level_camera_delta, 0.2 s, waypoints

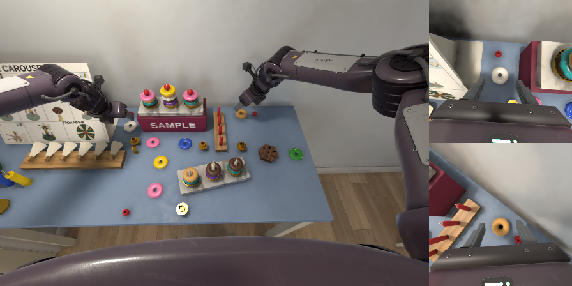R 122 561 574, -29 91 30, 71 0 70, 68. L -365 547 483, 0 90 43, 100 0 1, 70. Base. Head -2 56. Camera 632, 0 83 55, 100 0 0

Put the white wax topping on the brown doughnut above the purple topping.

R500500500 L500505502500500500500 B500500500
